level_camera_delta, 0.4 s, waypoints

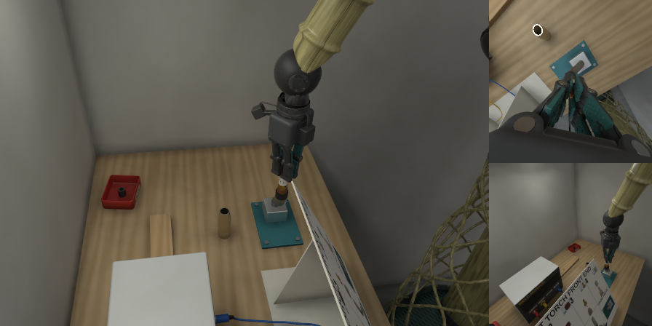R 111 594 712, 0 100 0, 67 0 74, 6. Base. Camera 785, 2 63 77, 100 -4 0

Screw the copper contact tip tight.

R500500500500513500494 B500500500
